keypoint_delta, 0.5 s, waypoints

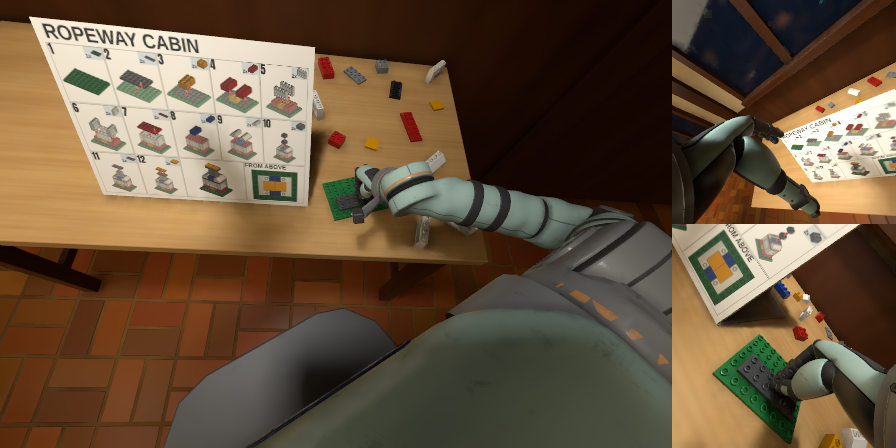R 110 542 318, 0 100 0, -30 0 95, 0, tips 11 41 103, 18 39 104, 3 41 104. L -188 95 250, 0 100 0, 49 0 -87, 81, tips 13 10 103, 18 -89 104, 3 -90 105. Base. Head -30 55. Camera 1274, 9 90 42, 99 -10 0

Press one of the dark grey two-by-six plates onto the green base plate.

R500505501t505518491i498488494m501494497 L500500500500500500500500500 E501500
